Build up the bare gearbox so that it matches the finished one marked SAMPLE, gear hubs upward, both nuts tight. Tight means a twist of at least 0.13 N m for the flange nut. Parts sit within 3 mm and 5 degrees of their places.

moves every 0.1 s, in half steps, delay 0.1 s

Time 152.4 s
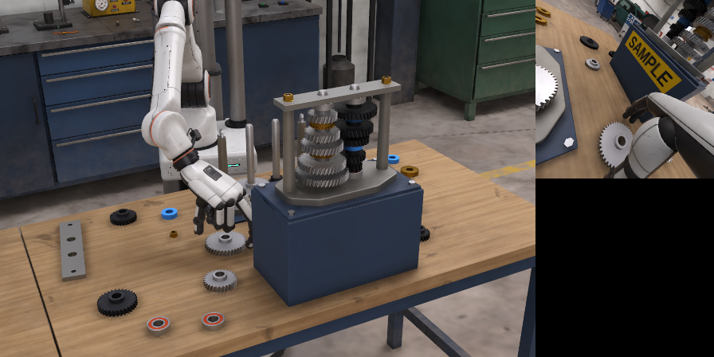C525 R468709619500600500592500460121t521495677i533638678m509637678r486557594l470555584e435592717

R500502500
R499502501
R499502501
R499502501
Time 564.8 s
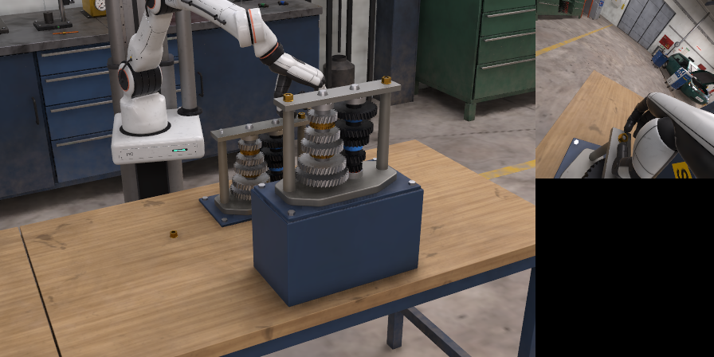C525 R517662689502600500598498521012t524542654i525589656m509562605r486557594l470556585e422593759

R497498503t500503500i501495500
Rt500504500i501495500
Ri501495500
Rt500504500i500501500
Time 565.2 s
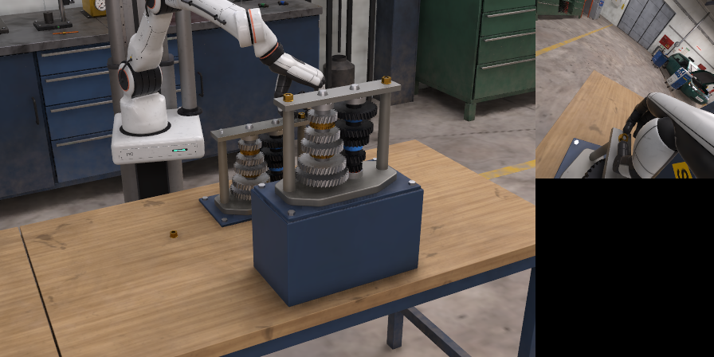C525 R517662689502600500598498521006t524546655i526584657m509562605r486557594l470556585e422593760

Rt501506497i501493496m500500499r500500498l500500498
Rt502514493i503485491m500500496r500500496l501500496
Rt502520490i504479488m500500495r500500496
Rm500500495r500500496l501501496
Rt502520491i504479489m500500496r500500496l501501496
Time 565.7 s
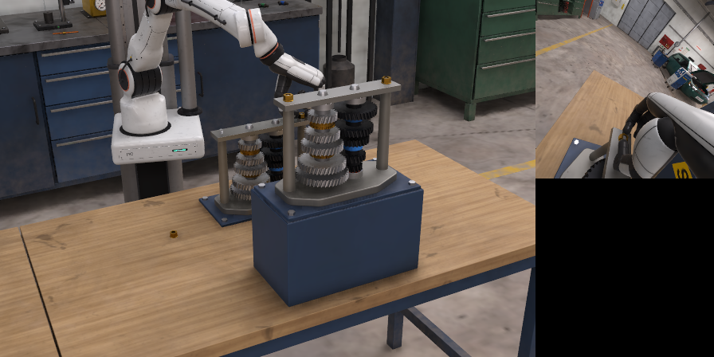C525 R517663689502600500598499521003t525548654i526582656m509562601r486557590l470556581e422593759

Rm500500496r500501496
Rt502520490m500500496r500501496l500501497
Rm500500496r500501496l500501497
Rm500500496r500501496l500501497
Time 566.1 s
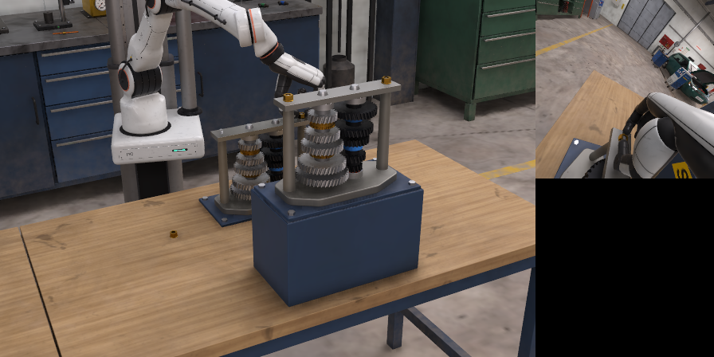C525 R517662689501600500598499520002t525548654i526582656m509562596r486557585l470557577e422593760

Rm500500496r499501497l500501497
hold
Rm500502498r499502498l500501498
hold
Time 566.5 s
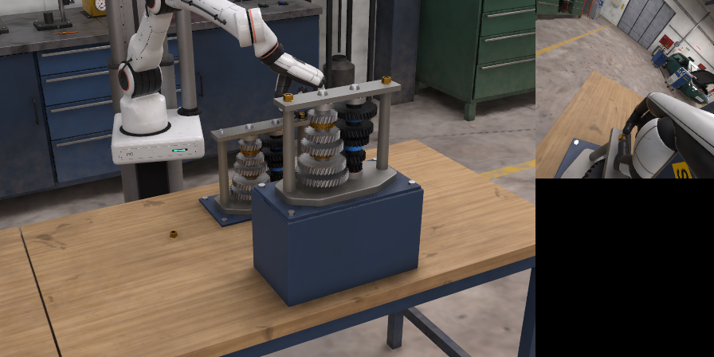C525 R517662689501600500598499520003t525548654i526582656m509563590r486559581l469559573e422593759

hold
Rm500500499r500502499
hold
hold
hold
hold
hold
R499498501
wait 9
R499498501500502500500
R497498500500506500500
R496498502500506500500
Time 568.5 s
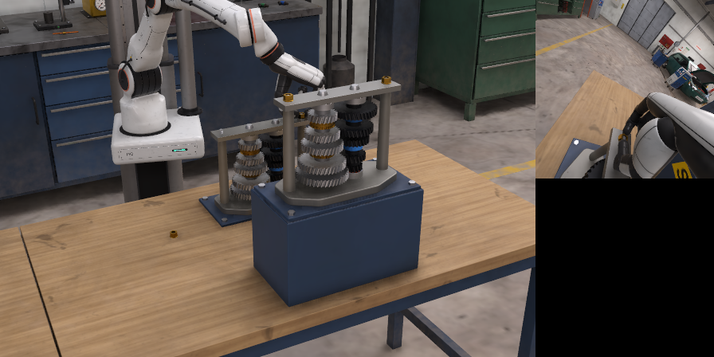C525 R518662689501600500598499520003t525548654i526582656m509564589r486561579l469559572e422593760

R497498503499506499500
R499498501499508499500
R497498503501508499500
R497498503501508499500
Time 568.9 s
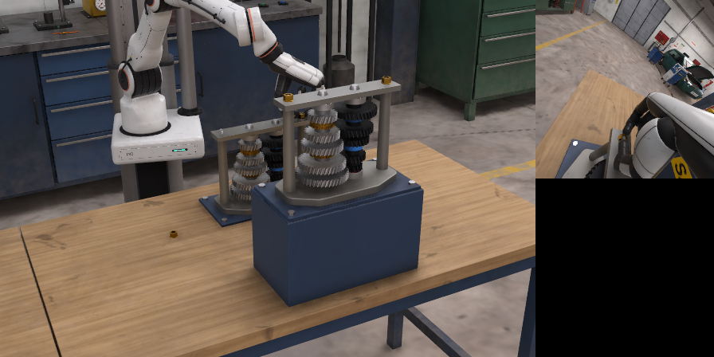C525 R517662689501600500599499514003t524548654i526582656m509564589r486561579l469559572e421591761

R497498503500506500500
R497498503500506500500
R499498501499508499500
R499498501499508499500
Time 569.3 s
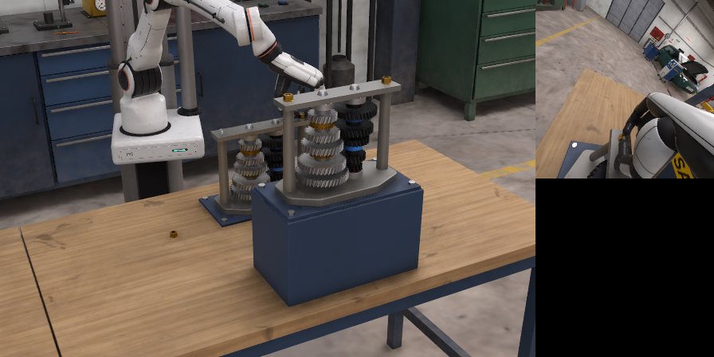C525 R517662689502600500600498509003t524548654i526581656m509564589r486561579l469559572e420590762

R497498503500506500500
R497498503500506500500
R497498503500508500500
R497498503500508500500
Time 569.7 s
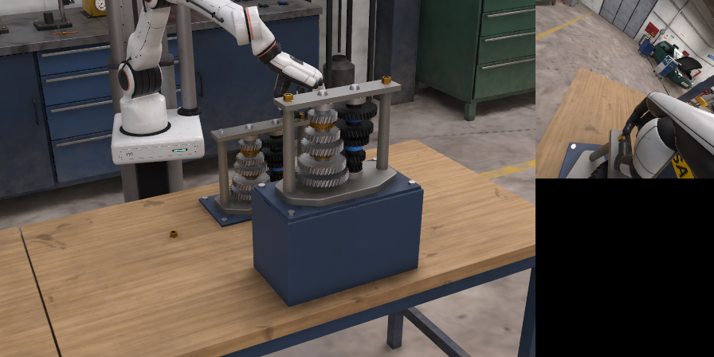C525 R517662688502600500600498503003t523548654i526581656m509564589r486561579l469559572e419589764

R497498503499506499500
R497498503499506499500
R497498503500508500500
R497498503500508500500t505521490i504481489
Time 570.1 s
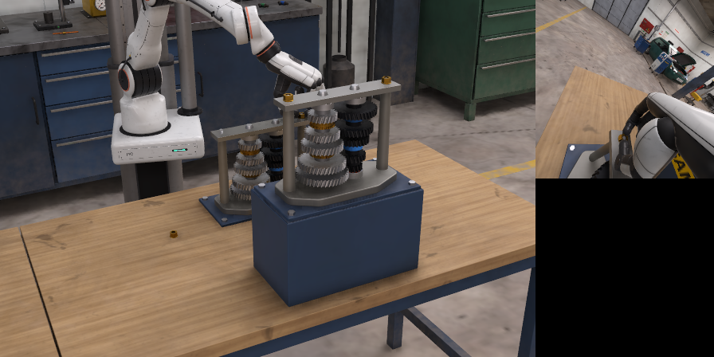C525 R517662689502600500600498497002t523548654i526581656m509564589r486561579l469559572e418588766

R497498503500506500500
R497498503500506500500
R497500503500508500500
R497500503499508499500
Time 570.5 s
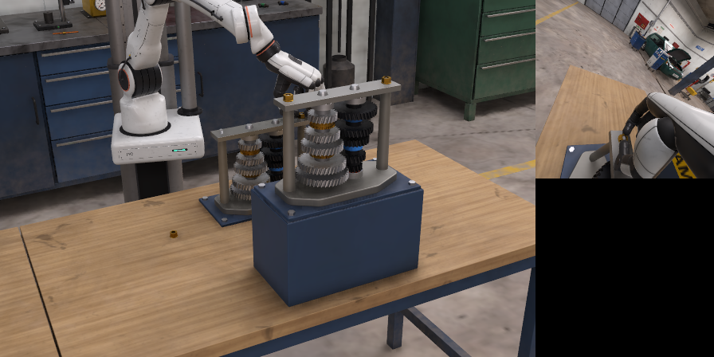C525 R517662688502600500600498491002t522549654i526581656m509564589r486561579l469559572e418587767

R497500503497506500500
R497500503499506501500
R497500503500508500500
R497500503500508500500
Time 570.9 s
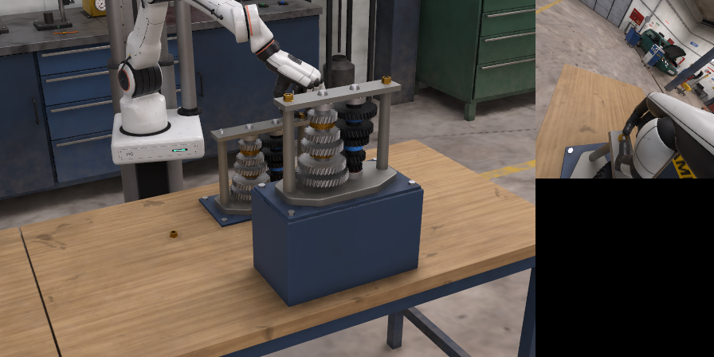C525 R517662688502600500599498486002t522549654i526581656m509564589r486561579l469559572e417586768

R497500503500506500500t507521489
hold
hold
Rt505516492i503486492
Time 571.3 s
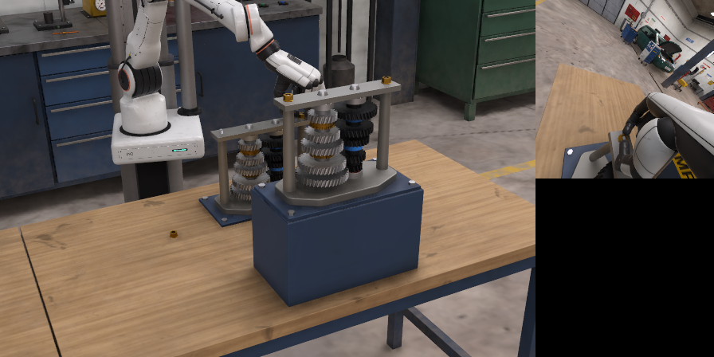C525 R517662688502600500598498482002t523549654i527581656m509564589r486561579l469559572e416586769

Rt502505498i501495498
Rt500499500i499500500
Rt499498500i499501500
Rt500498500i500502500
Rt500498500i500502500
Rt500495501i499507500m500499503r500499502l500499502
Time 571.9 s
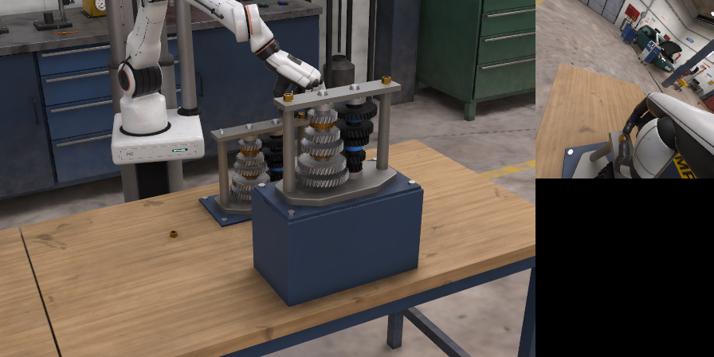C525 R517663689502600500598498481006t522546654i526583656m509564589r486561579l469559572e416586769

Rt500489502i498513500m500499508
Rt501492501m500497510r500497508l501497507
Rt501496499m499499510r500498505l501498504
Rt501500499i500501500m499500508r500496506l501498507
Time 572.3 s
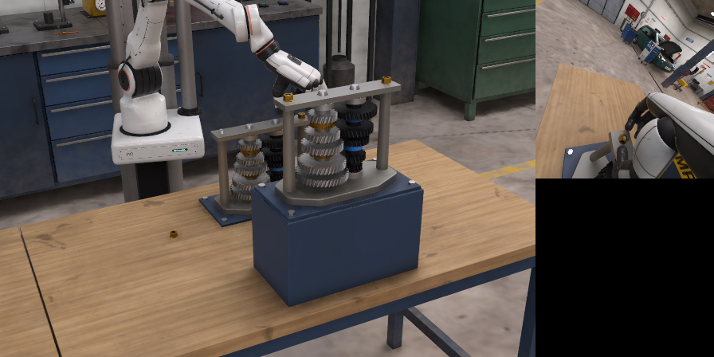C525 R517663689502600500598498481020t523537656i524596656m509561598r486558585l469557577e416586769

Rr500498505l501499506
hold
Rm500500501r500500503
Rr500501502l500500501
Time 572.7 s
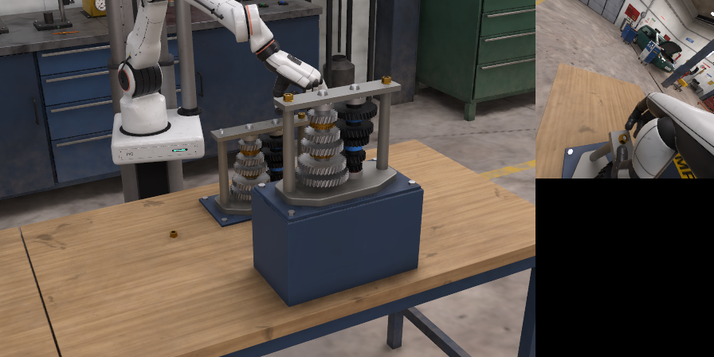C525 R517663689502600500598498481020t523537655i524596656m508561605r486556592l470555584e416586769

Rr500501502l500500501
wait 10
R497496500500506500500
R497496500500512500500
R497498503500514500500
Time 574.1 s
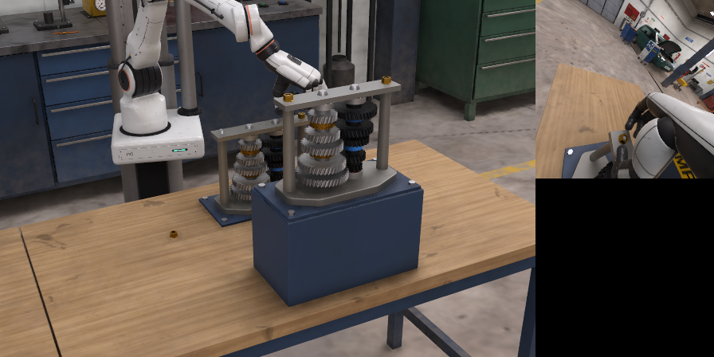C525 R517662689502600500598498480020t523537655i524596656m509561605r486557593l470555585e416586770

R497500503500514500500
R497498500499512499500
R496496502499512499500
R497496503500514500500
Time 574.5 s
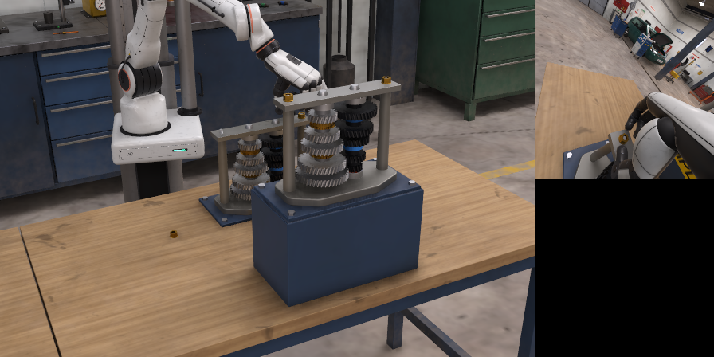C525 R517663689502600500595498470020t523537655i524596656m509561605r486557593l470555585e415584772

R497498503500514500500
R497500503500512500500
R497498503500512500500
R499496501500512500500
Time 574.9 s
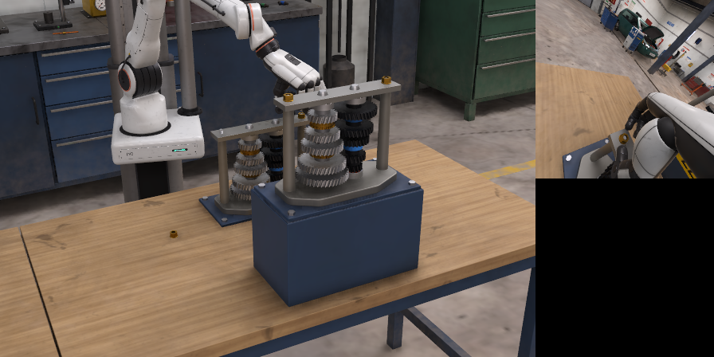C525 R517663689502600500592498460020t523537655i524596656m509561605r486557593l470555585e414584774

R497496500497512500500
hold
R497496503500502500500
hold
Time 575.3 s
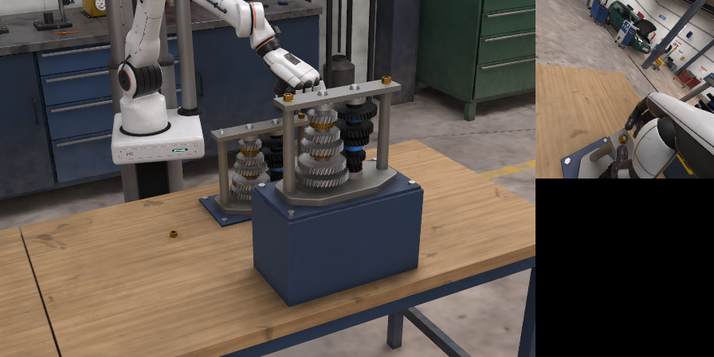C525 R516662689502600499588498453020t523537655i524596656m509561605r486557593l470555585e414583775

hold
Rt501503500i500497500
Rt501505500i500495500
hold
Ri500495500
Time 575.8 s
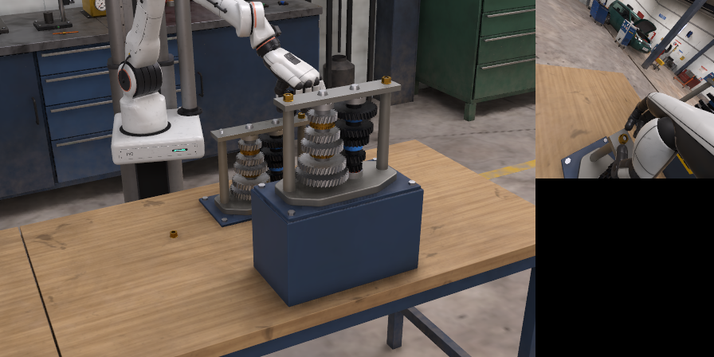C525 R517662689502600500588498453016t524540655i524594657m509561605r486557593l470555585e414583775

Ri501495500
Rt500501500i501495500
Rt500503500i501495500m500501501
Rt500503500i500495500
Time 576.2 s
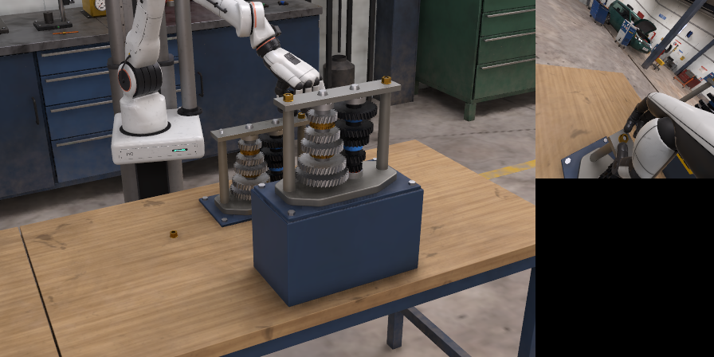C525 R517662689502600500588498453011t524542655i525588657m509561605r486557593l470555585e414583775

Rt500504500i500495500
Rt500504500i500495500
Rt500504500i501494500
Rt500502499i501496498
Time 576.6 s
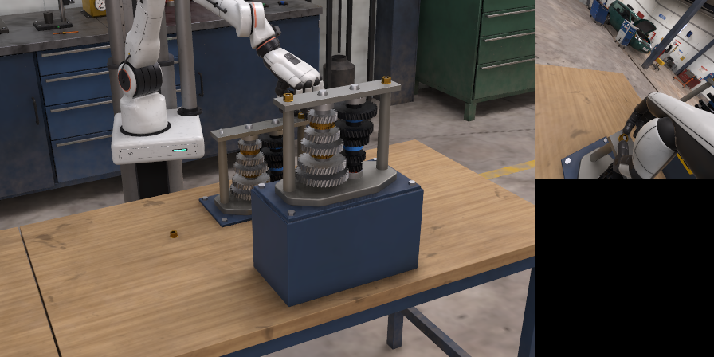C525 R517662689502600500588498453004t524547655i526582658m509562605r486557593l470555585e414583775

Rt501510494i502489493m500500496r500501497l500501497
Rt502518490i503482488r500500496l501501496
Rt503520490i504480488m500500495r500500496
Rt503521490i504479488m500500495r500500496l501501496
Rr500500496
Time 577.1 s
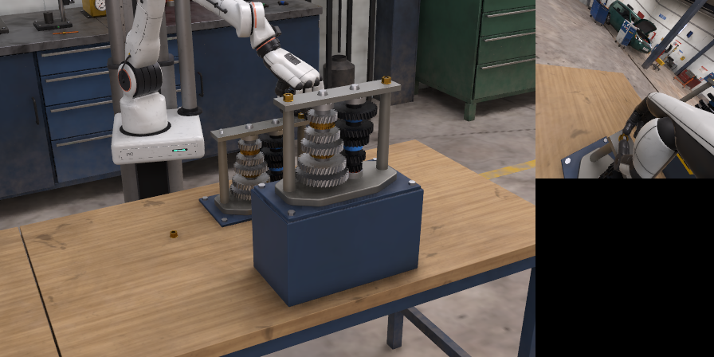C525 R517662689502600500588498453002t524548654i526581657m509562601r486557589l470556581e414583775

R497498503m500500496r500501496l500501497
Rm500500496r500501496l500501497
hold
Rm500500496r500501496l500501497
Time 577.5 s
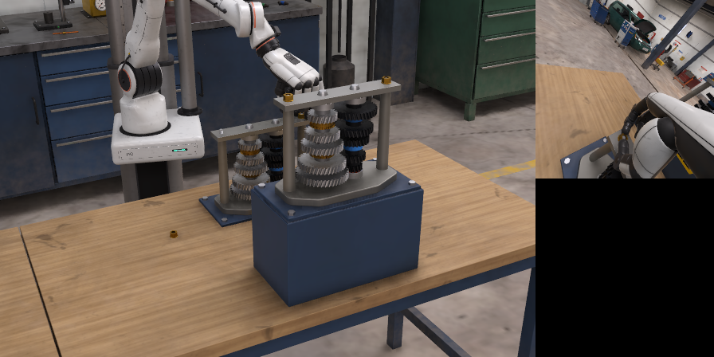C525 R516662688502600500588498453002t525549654i528581657m509562595r486558584l470558577e414583775

R499498501
Rm500501497r499501497l500501497
hold
Rm500502498r499502499
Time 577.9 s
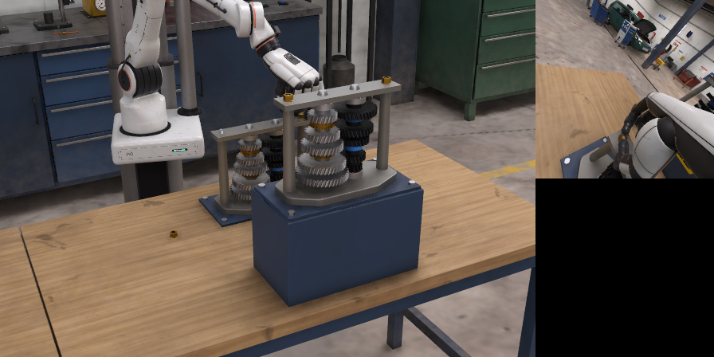C525 R516662688502600500588498453002t525549654i529581657m509563591r486559580l469559573e414583775

hold
hold
hold
hold
hold
R497498503
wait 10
R499498501500502500500
R499498501500506500500
R496498502500508500500
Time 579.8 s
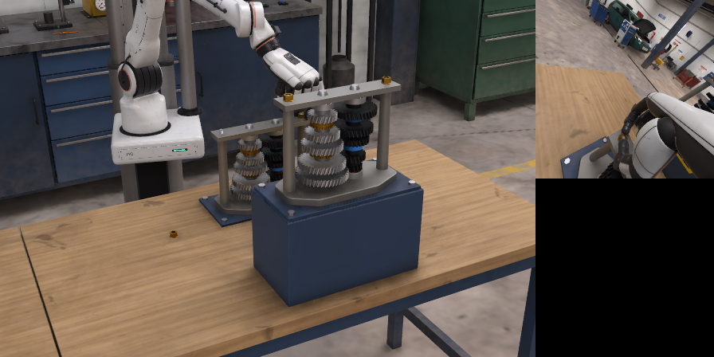C525 R516662688502600500588498452003t525549654i529581657m509564589r485560580l469559572e414583775

R496498502500508500500
R499498501500508500500
R499498501500508500500
R497498500499508501500
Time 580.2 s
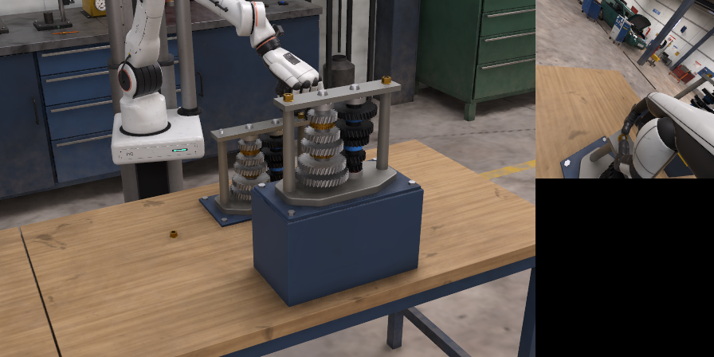C525 R516662689502600500585498447003t524549654i529581657m509564589r485560580l469559572e414583776

R497498500499508501500
R497498500500508500500
R497498500500508500500
R497498500500508500500
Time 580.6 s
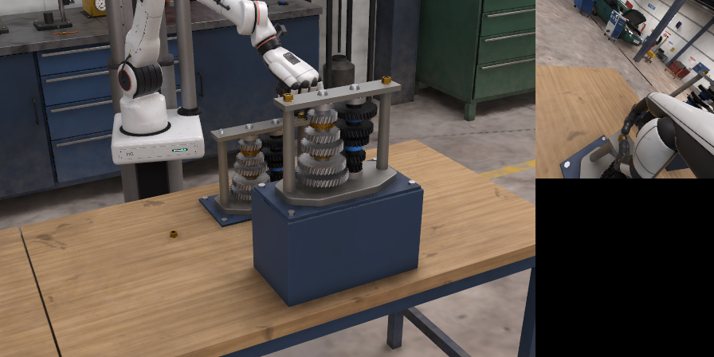C525 R516662689502600500582498442003t523549654i529581657m509564589r485560580l469559572e414582777

R497498500500508500500
R497498500500508500500
hold
hold
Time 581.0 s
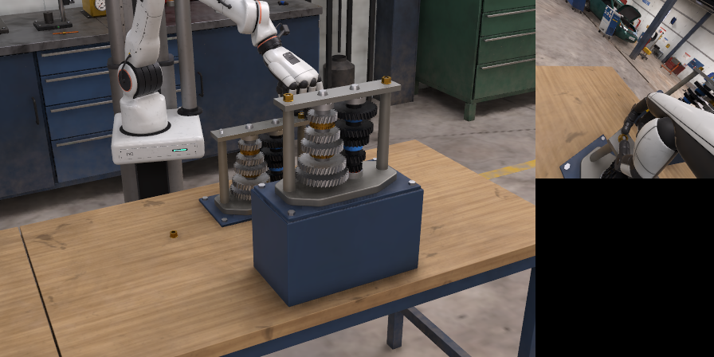C525 R516662689502600500578498438003t522549654i529581657m509564589r485560580l469559572e413582778

R497498500500504500500
Rt506521489i501478486r500501499
R497498500500504500500
hold
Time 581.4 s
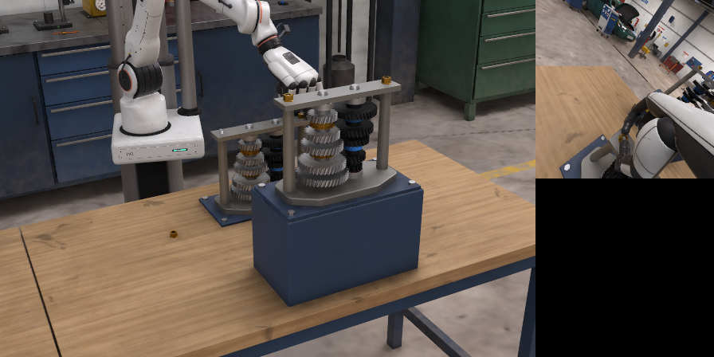C525 R516662689502600500577498437003t522549654i529581657m509564589r486561579l469559572e413582778

R497498500500504500500
hold
R497498500500504500500
hold
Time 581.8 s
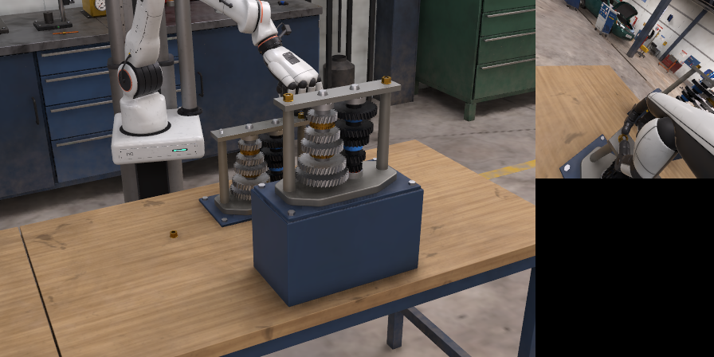C525 R516662689502600500576498435003t522548654i528581657m509564589r486561579l469559572e413582778

R497498500500504500500
hold
R497498500500504500500
hold
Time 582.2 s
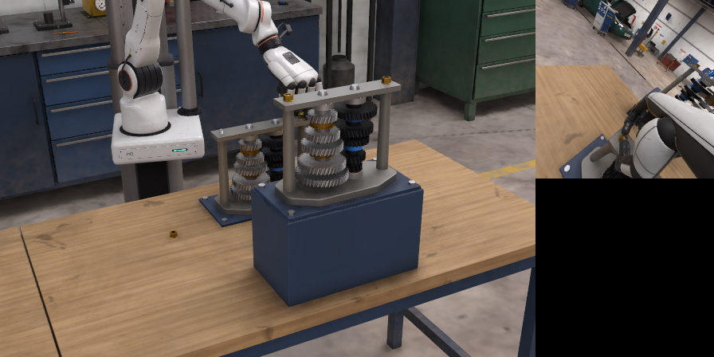C525 R516662689502600500575498434003t522548654i528581657m509564589r486561579l469559572e413582778

R497498500500504500500
R497498500500504500500
R497498500500504500500
R497498500500506500500t508522489
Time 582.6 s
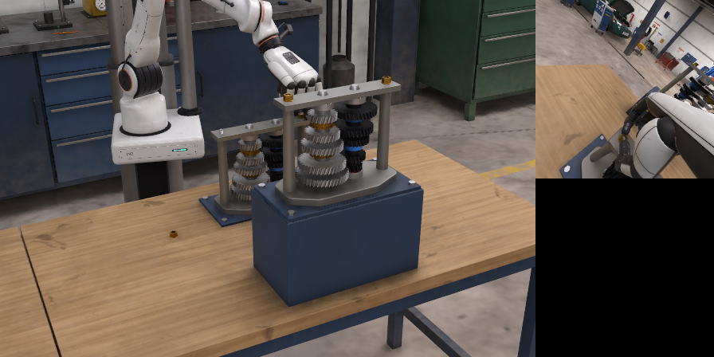C525 R516662689502600500574498433003t522548654i528581657m509564589r486561579l469559572e413582778

R497498500500508500500
R497500500500508500500
R497500500500508500500
R497500500500508500500
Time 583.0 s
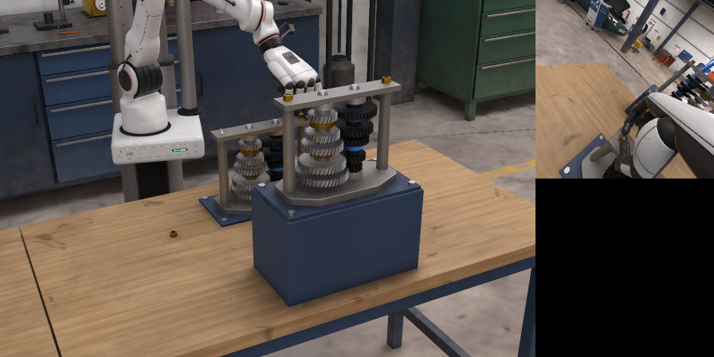C525 R516662689502600500571498429003t522548654i528581657m509564589r486561579l469559572e413582779

R497500500500510500500
R497498500500500500500
hold
hold
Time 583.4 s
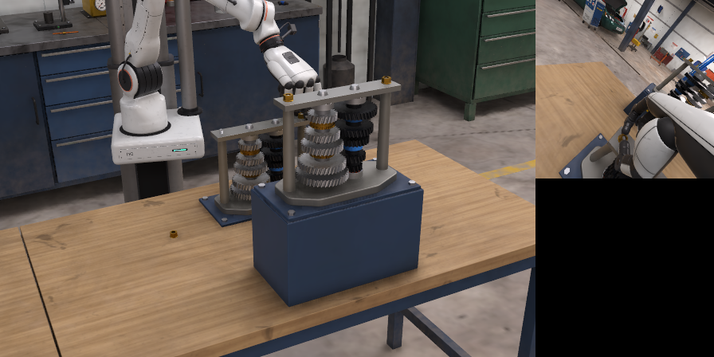C525 R516662689502600500570498428003t522548654i528581657m509564589r486561579l469559572e413582779

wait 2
Rt508521490i502479487
Rt504510496i500490495
Rt500500499i501500500
Rt499499500i502501501
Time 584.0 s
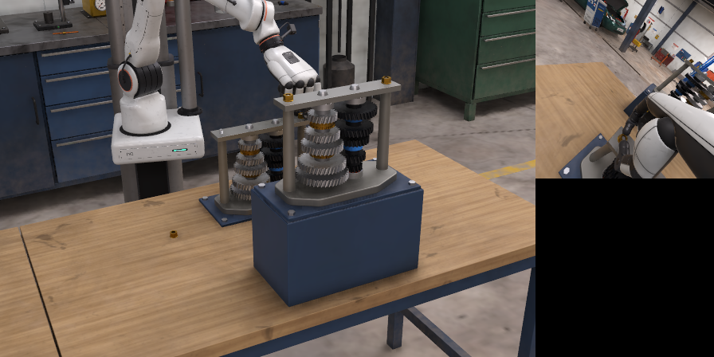C525 R516662688502600499570498428003t523548655i526581657m509564589r486561579l469559572e413582779

Rt499498500i501502501
Rt500498500i501502500
Rt500497500i500503500
Rt501491500i499511499m500498507r500499502l500499502
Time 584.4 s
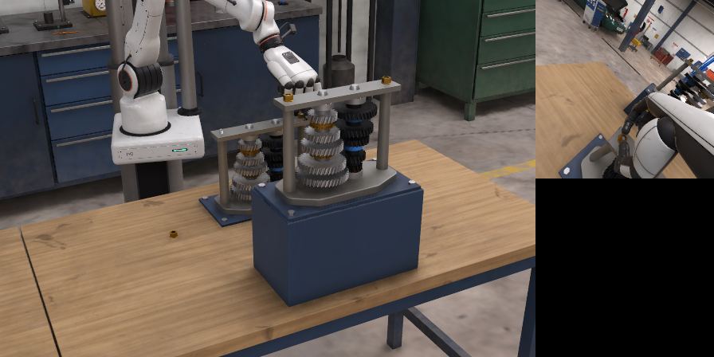C525 R516662689502600500569498428007t522546655i528584658m509564589r486561579l469559572e413582779

Rt501489501i497513499m500499508r500497509l501497508
Rt501494500i497509499m500500508r500498506l501498505
Rt500499500i497503500m500500508r500499504l501498508
Rt500501500m500499507r500498505l501499506
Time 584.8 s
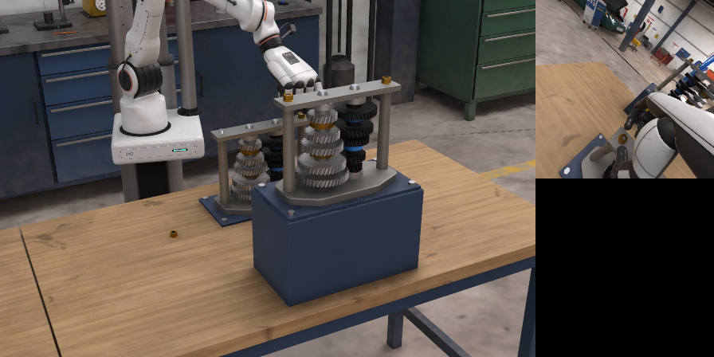C525 R516662689502600500569498428023t523536655i526596657m509563597r486558586l469557578e414582779

Rm500499505
Rm500499503r500499504l500500502
Rr500500503l500500501
Rr500501502
